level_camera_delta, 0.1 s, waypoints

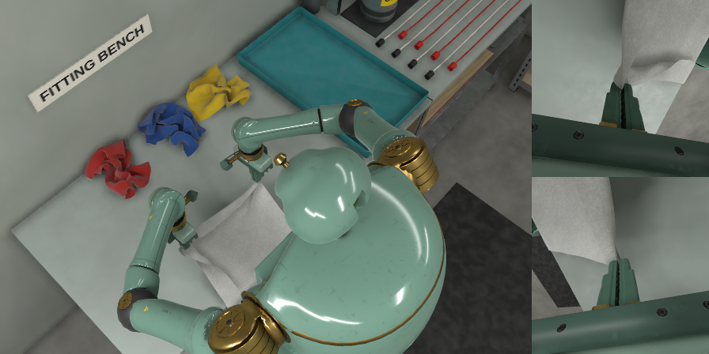R -19 1449 822, 10 99 -9, -72 13 68, 2. L -218 1448 607, 10 99 -10, 72 -14 -68, 2. Base. Camera 2330, 1 87 49, 100 -1 0

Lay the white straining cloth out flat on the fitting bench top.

R471517528503500502498 L471519530500500500498 B500500500
